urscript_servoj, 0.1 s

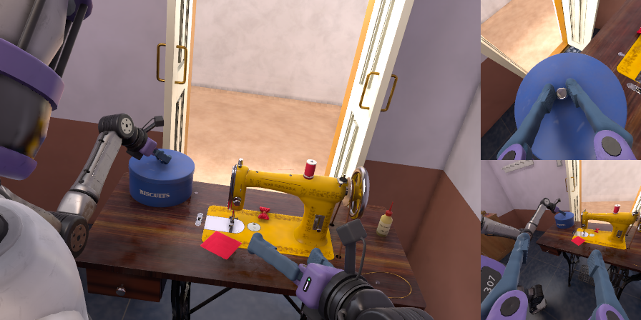R joints 29 23 -3 131 -95 81 8, 409 -104 347, 26 93 -25, 85 -35 -40, 100. L joints 34 16 33 81 18 -76 150, 621 564 121, 74 8 -67, 10 -99 0, 19. Torso joints 205. Camera 13 -374 753, 62 62 -49, 75 -66 12
servoj([0.5029, 0.3964, -0.0553, 2.2846, -1.6499, 1.4203, 0.1397]) # right
rq_move(0) # right
servoj([0.5865, 0.2865, 0.5786, 1.4148, 0.3185, -1.3225, 2.6164]) # left
rq_move(206) # left
set_torso([0.205])

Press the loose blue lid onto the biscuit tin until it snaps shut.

servoj([0.5683, 0.2758, 0.5920, 1.4194, 0.3334, -1.2944, 2.6020]) # left
rq_move(255) # left
